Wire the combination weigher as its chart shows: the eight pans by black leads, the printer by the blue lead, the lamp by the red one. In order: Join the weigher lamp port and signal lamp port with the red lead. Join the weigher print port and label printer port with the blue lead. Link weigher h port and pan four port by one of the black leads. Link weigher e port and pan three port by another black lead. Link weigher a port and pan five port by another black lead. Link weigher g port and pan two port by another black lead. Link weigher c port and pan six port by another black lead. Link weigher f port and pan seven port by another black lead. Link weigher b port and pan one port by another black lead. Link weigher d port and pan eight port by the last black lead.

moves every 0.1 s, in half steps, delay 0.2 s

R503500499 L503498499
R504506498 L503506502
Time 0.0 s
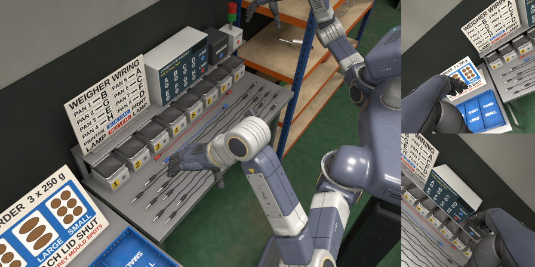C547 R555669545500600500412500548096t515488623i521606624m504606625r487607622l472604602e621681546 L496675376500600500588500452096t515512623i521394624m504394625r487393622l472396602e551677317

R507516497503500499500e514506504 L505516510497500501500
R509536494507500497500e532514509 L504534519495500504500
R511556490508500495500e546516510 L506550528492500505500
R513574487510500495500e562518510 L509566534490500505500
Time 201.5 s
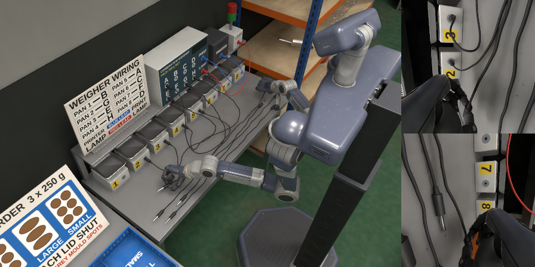C547 R583803606524571566406500535003t518534606i518558608m507543568r491540561l479540555e628778497 L461803455442571461556500417003t517466606i518441608m507455563r490458556l478458551e577777435

R501498498500498500500 L503494499500502500500
R498494499500494500500 L508484503500506500500
R496490502500488500500m500501498r499501498l500501498 L515466507500512500500
R495488504500482500500 L520448513500518500500
R493484503500476500500 L525430516500522500500e496502491
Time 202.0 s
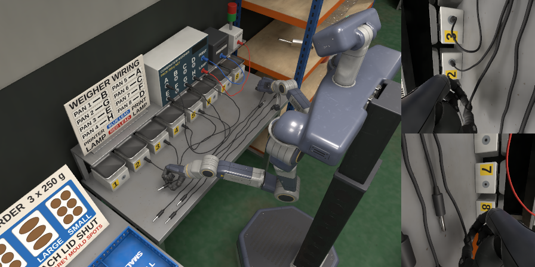C547 R583803606523571567405500533003t518534606i518558608m507543565r491540558l479540553e628778497 L461802455441571462554500416003t517466606i518441608m507455563r490458556l478458551e578777435

R491480504500470500500m500501499r500502499 L530418516500528500500t502493496i501507496r500499500e485504483
R490480505499468502500 L532412520501530498500t502491495i502508495e467508465
R489480507499468502500 L533410523501530498500t502489494i502510494e447510445
R487482506498468499500i501493497 L532412527500530500500t501488493i502511494e425508424
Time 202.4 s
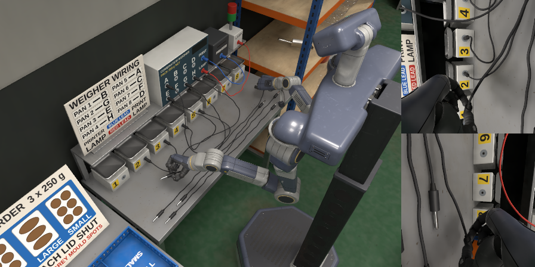C547 R580800607511571570401500515003t518534606i518558608m507545563r490541556l478541551e629778501 L466787459435571472539500408003t517466606i518442608m507455563r490458556l478458551e577777433

R487484506498468499500 L534418533500528500500t501486492i502512493
R484486507500468500500t500507497 L535422538501526498500t502485491i503513492
R483492508500468500500 L536424544501524498500
R479498511497468501500 L535424546501522498500
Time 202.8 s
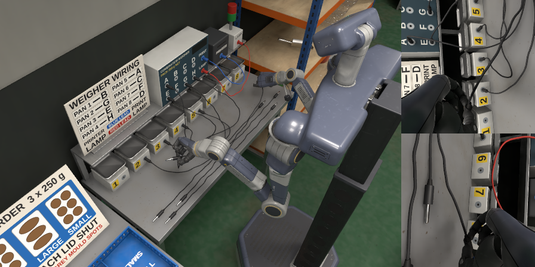C547 R576796609494571570400500491004t518533606i518558608m507545563r490543556l478541551e632778511 L473768466430570487518500402003t518466606i518442608m507455563r490457556l478458551e562778418

R476504511497468501500 L535424546501522498500
R475506513500466500500 L537424547501524498500
R475506513500466500500 L537424547500524500500t501487493i503512494
R477504514500468500500 L537426549500522500500t501486492i503513493
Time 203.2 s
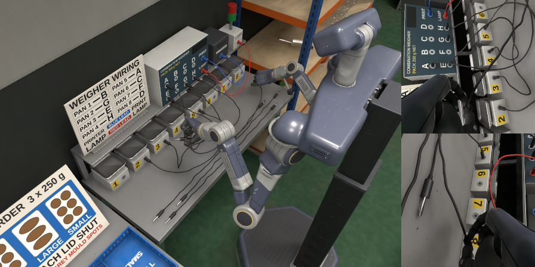C547 R571796611477572565406500467003t517533607i518558608m507545563r490543556l478541551e636776522 L481751477430571500500500400003t519466606i518442607m507455563r490457556l478458551e535771406

R478504512500468500500 L538432552500522500500t501485491i501513492
R478506512497468501500 L539446555501524498500t502486493i496512493
R477506514497468501500 L543464560501524498500t503492497i495508496r500499499
R475504513500470500500 L546478566500522500500t503493498i498508496
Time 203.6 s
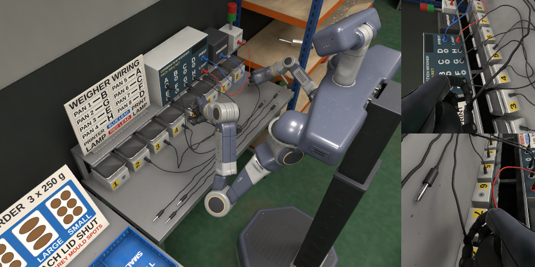C547 R565797614462572558417501444003t517533607i518558608m507545563r490543556l478541551e638772536 L489735489431571512482499402001t517465605i525443608m507455563r490457556l478458551e511757411

R473504505500472500500 L548488575502522501500t503494497
R469504493500476500500 L550496578502524501500i500508496e482478552
R463504479500480500500 L551500577500524500500t502492496
R457504463500486500500 L549500576501524498500t502490495i502509495
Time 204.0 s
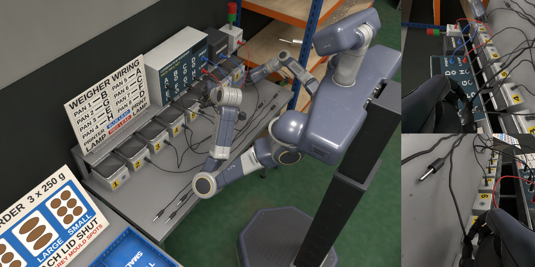C547 R559799616449573546432500426003t517533607i518558608m507545563r490543556l478541551e636766548 L499730505434572524465500406002t518466607i518442608m507455563r490456555l478458551e503749423

R452502453500492500500 L542502576501524498500t501488494i502510494
R450504445500496500500e491510485 L524508574502522501500t501486493i502512493
R446504440500496500500 L502512572502520501500t501485491i502513492
R447502441 L475514570503518499500t502484490i503514491
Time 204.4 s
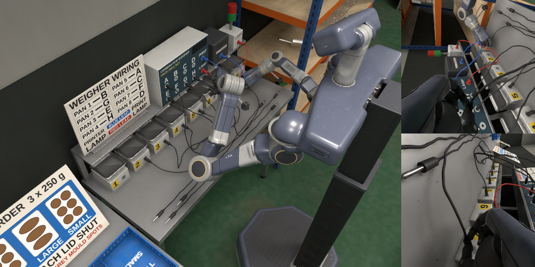C547 R549800610445573540441500419003t517533607i518558608m507545563r490543556l478541551e633765550 L509730523440572535449499414003t519466607i518442608m507455563r490456555l478458551e501745435

R448502439500496500500 L450516565503516499500i502515491
R449502442 L438518558502514501500t503485492i498515490
R450502445501496503500 L438520551502512501500
R455502451 L446518541503508499500
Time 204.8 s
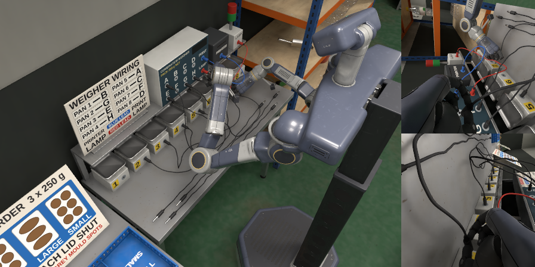C547 R537801597444573539443500418003t517533607i518558608m507545563r490543556l478541551e630768545 L505734539446572543438500422001t517465605i521442609m507455563r490456555l478458551e501743441

R463504458500498500500 L457512532i503514491
R472502469 L468504520500502500500
R483500478 L481500512t502486493i503513492
R492500486 L490500505t501491496i501509495
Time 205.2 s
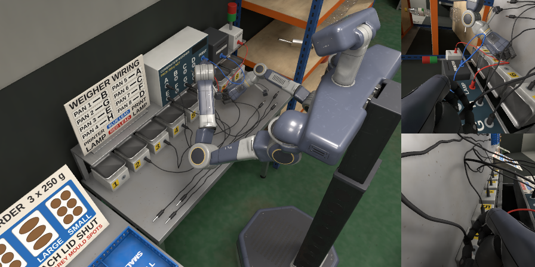C547 R527802586443573538445500416003t517533607i518558608m507545563r490543556l478541551e627770543 L494738550449572546433500426002t518465606i518442608m507455563r490456555l478458551e501741444

L497500501502500501500t501493497i501507496
hold
hold
hold
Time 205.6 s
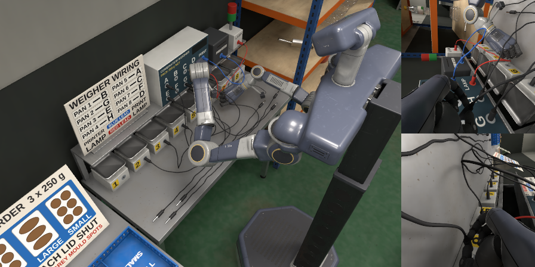C547 R524802583443573537445500416003t517533607i518558608m507545563r490543556l478541551e626770542 L491738552449572547433500426002t518466606i518442608m507455563r490456555l478458551e501740446

hold
R501498498500502500500 L501498498494500494500
L500498500489500488500
R500498500499504497500 L498496499484500480500
R499496502499504497500 L498496499478498475500
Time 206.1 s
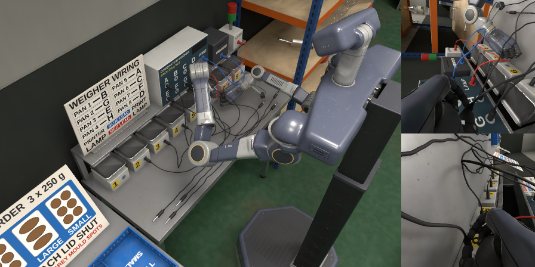C547 R524802583443573538445500417003t517533607i518558608m507545563r490543556l478541551e626770542 L491738552450574546433500426002t518466606i518442608m507455563r490456555l478458551e500739446

R497496501498504499500 L499498502478498475500e491456532
R497498501498504499500 L496498502482500477500
R497498501 L495496504486500484500
R494498501e498490515 L495496504
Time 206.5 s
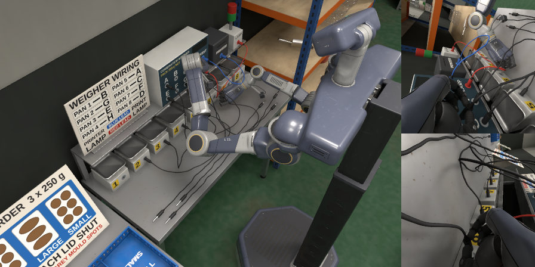C547 R524802584445574538442499418003t517533607i518558608m507545563r490543556l478541551e626770542 L491738552463587533433501425002t518466606i518442608m507455563r490456555l478458551e499732452

R493498503 L493498503502500504500
R494498506 L493498503511500512500
R493498503 L494498501519500519500
R493498503 L496496500520500524500
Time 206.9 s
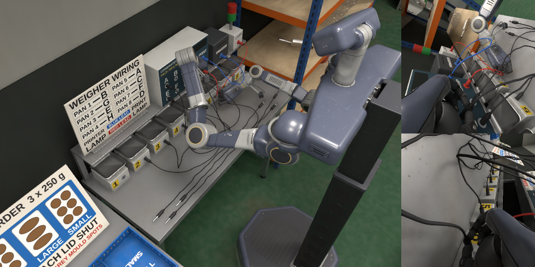C547 R523802585446574539442499419003t517533607i518558608m507545563r490543556l478541551e625769544 L489738553469590529433501426002t518466607i518442608m507455563r490456555l478458551e499728455

R496500502 L498496499517500522500
R499500502 L498496499514500516500
L500498500509500508500
hold
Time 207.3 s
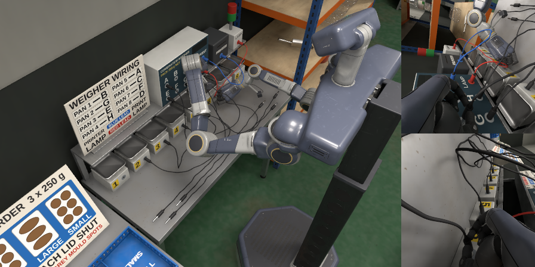C547 R521802586445574539442499419003t517533607i518558608m507545563r490543556l478541551e624768545 L488737554455580540433500426003t519466607i518442608m507455563r490456555l478458551e499733451

hold
hold
R497498501 L497496501
R493498503 L493496503
R491498506 L492498505
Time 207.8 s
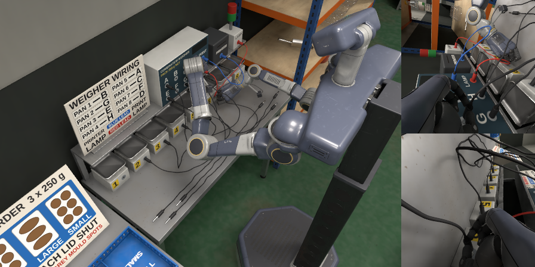C547 R521803586445574539442499419003t517533607i518558608m507545563r490543556l478541551e624768546 L487737555453577543433501426003t519466607i518442608m507455563r490456555l478458551e499735449

R491498506t501509495i502491495 L491500504i502508495
R492498505t501511494i502489494 Lt499490495i502509495
Lt499491496i501508496
Rt501508496i502493496m500499503r500499502l500500501 Lt500497499i500503499
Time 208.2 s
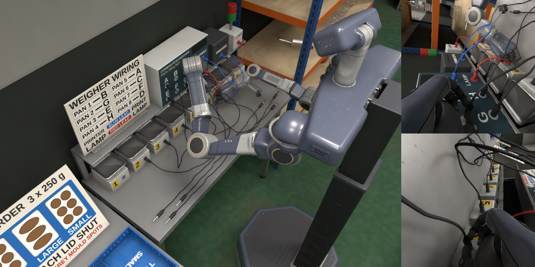C547 R520802587445574539442499419003t518533606i518558608m507545563r490543556l478541551e623767547 L486737556453577543433501426003t520466607i518442608m507455563r490456555l478458551e499734450

Rt500502499i500500499m500498507r500498506l501498505 Lt500501500i500499500
Rt499497501i499505500m500499507 Lt501503500i500498500
Rt499496501i498506500m499499508l501498507 Lt500504501i499496500
Rt499495501i499506500m499500503r500500502 L501500498t500504500i499496500
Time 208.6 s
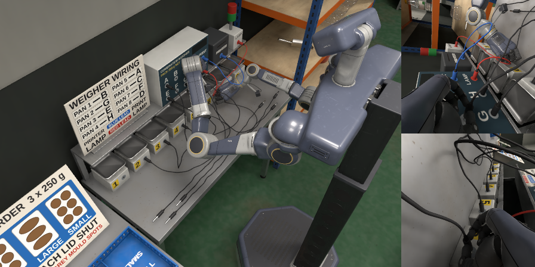C547 R519802587445574539442499419003t518534606i519558608m507544566r490541558l478541553e623767547 L486737556453577543433501426003t519467607i518442608m507455563r490456555l478458551e499734450

Rt500498499i500503500m500500502r500500502l500500503 Lt500502500i500496500m500500501r500501501l500500501
Rt500500499i500501500m500500502r500500502 Lt499500499m500501505r500502504l500501504
R504498498i500499500m500500502r500500502 L504498498499498502500t498499499m500501506r500503505l500501503
R510500492502502501500r500500502 L507502493502496504500m500500506r500502507l501502505
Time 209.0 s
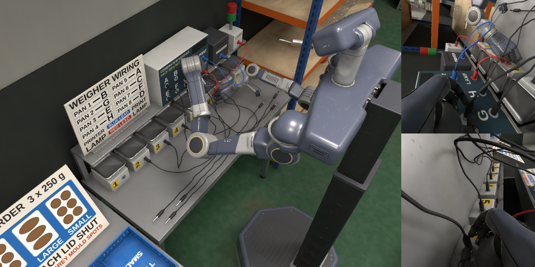C547 R519802588445574539442499419010t517529607i518565608m506543572r490540563l479539559e622767547 L485737556453577543433501426010t520471607i518437608m507455563r490457556l478458551e499734450

R517502487504504505500r500500502 L513504487506494509500m500500506r500500504l500500503
R522500483506506506500 L516504482508492510500m500500505r500500504l500500503
R521498485506506506500 L515500483507492507500l500500502
R512498489 L509500489504494505500m500500502r500500502
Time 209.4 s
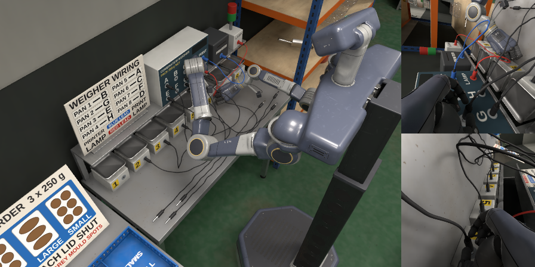C547 R521803587445573540440499420009t517530606i518564608m506543574r490540565l479539559e624769544 L487738555449574543435500424009t518470606i518436608m507456570r490459563l478460556e500736449

Lr500500502
R500500500 Ll501500501
hold
hold
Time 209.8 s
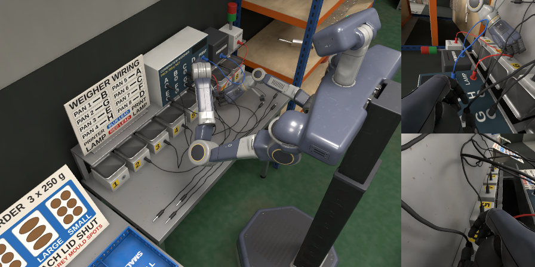C547 R524803585444570544438500421009t517530606i518564608m506543574r490540566l479539559e627771539 L488738553444571543439500421009t518470606i518436608m507456574r490459565l478460558e501740446

Rt500504500i500496500 Lt500496500i500505499l500501501
Rt500505500i500495500 Lt499495500
Lt500496500i501505500
Ri500495500 Lt500498500i501504500
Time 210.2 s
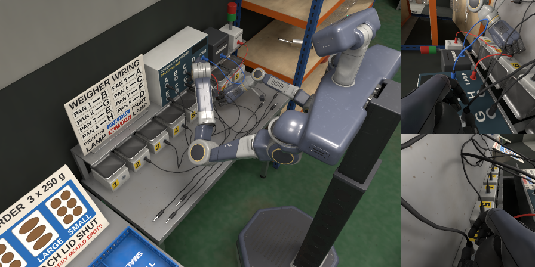C547 R524803585444570544438500421007t517531606i518563608m506543574r490540566l479539559e627771540 L488738553444571543439500421006t518468606i518438608m507456574r490459566l479461559e500740446

Ri500496500 Lt500499500i500503500
Rt500501500 Lt500498500
Rt500502500 Lt500501500
Rt500500499i500497498 Lt501499498i501504498m500500499r500500499l500500499
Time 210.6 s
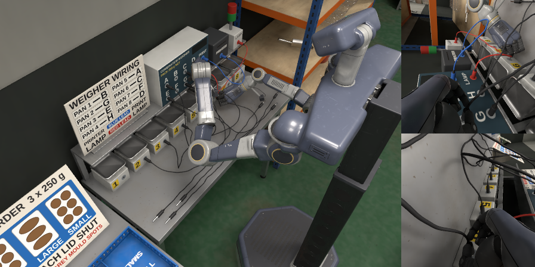C547 R524803585444571544438500421000t517535606i518558608m506543574r490540566l479539559e627771540 L488738553444571543439500421000t517465606i519443608m507456574r490459566l479461560e501740446

Rt501504497i501493496m500500498r500500498l500500498 Lt501494496i502508496m500500497r500500497l501500497
R496498502t501508495i502490494m500500497r500500497 L497498501t501491495i502510494
R492498505t501508496i502490495m500500497l501500497 L492498505t500493497i501508496m500500497r500500497l501499497
R489496510t500505498i501493497m500500497r500500497 L489498507t500496499i500505498m500500497r500500497l501499497
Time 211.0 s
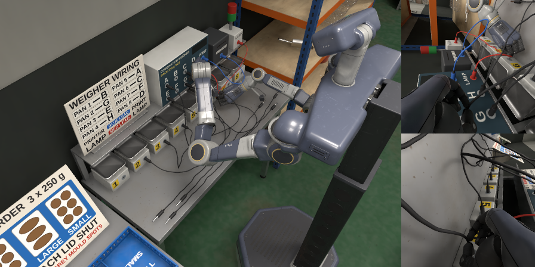C547 R524803585444571543438500421000t518536605i519555607m506543573r490540565l479539558e627771540 L488738553444571543439500421000t518464605i519445607m507456572r490459564l479461558e501740446

R487498513m500500497r500500497l501501497 L485498509m500500497
R485500517m500500497 L482498510m500500497r500500497l500500498e495488504
R485500517i501494498m500500497r500500497l500500498 L478498512t500498500i501503499m500500497r500500497l500500498
R484498518m500500497l500500498 L474496515i500502500m500500497l500500498
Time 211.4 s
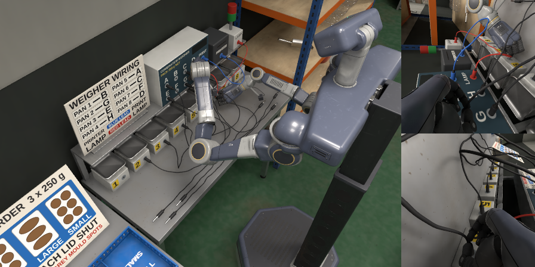C547 R522803585444571543439500421000t519536605i519555607m506543569r490540561l479540555e626770541 L488738554445571543438500421000t518463604i519447606m507456569r490459561l479460555e501739447

R483498520t499505498i501495498m500500497r500501497l500500498 L472496515m500500497r499499497l500499498
R485498521m500500497l500501498 L471496512
R487498520m500501498 L472494511m500499498
R489498517r499501498l500501499 L479492508
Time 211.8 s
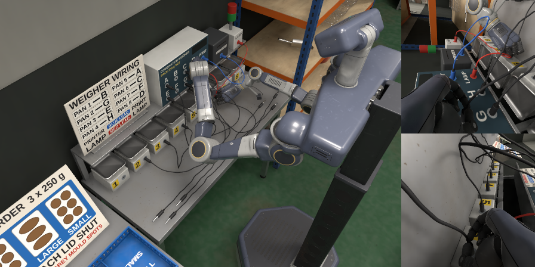C547 R520803587444571543439500421000t519536605i519555607m506543565r490541558l479540553e624769544 L486738555445571543438500422000t519463604i519447606m507456565r490459558l479460552e500737448

R492496514i501494498m500501499l500501499 L482490505r500498500l500499500
R490496512t500506498i501493498m500501499r499501499 L483492508t499498500m500500501r500499500
Rr500502499 L483494508
R492500514 L482496505l500501501
